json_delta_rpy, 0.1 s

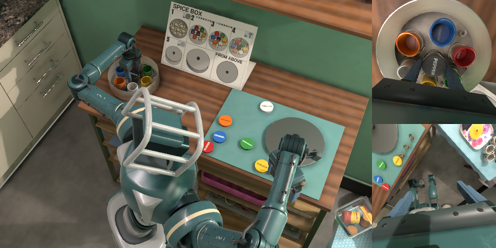R 351 -226 1132, 0 0 -100, 0 -100 0, 110. L 163 666 857, 0 0 -100, 82 57 0, 57. Base. Camera -147 -690 2348, 22 54 -81, 90 -43 -4

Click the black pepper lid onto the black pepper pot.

{"left": {"grip": 0.66}}
